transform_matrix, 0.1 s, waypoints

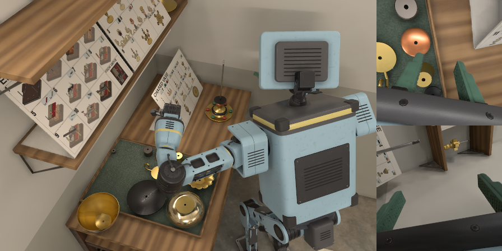R 477 -34 341, 62 70 34, -23 -25 94, 110. L 353 495 158, 27 5 -96, 51 -86 9, 47. Base. Camera -591 700 1274, 64 -21 -74, -32 -95 -1
right matrix: -0.748 -0.226 0.624 0.477 0.663 -0.254 0.704 -0.034 -0.001 0.940 0.340 0.341; gripper: 0.110
left matrix: 0.821 0.506 0.265 0.353 0.511 -0.858 0.052 0.495 0.254 0.093 -0.963 0.158; gripper: 0.047
base: 0.000 0.000 0.000

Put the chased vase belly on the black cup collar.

right matrix: -0.748 -0.226 0.624 0.477 0.664 -0.254 0.704 -0.034 0.000 0.940 0.340 0.341
left matrix: 0.711 0.669 0.215 0.314 0.674 -0.736 0.062 0.547 0.200 0.101 -0.975 0.159; gripper: 0.044
base: 0.000 0.000 -0.001
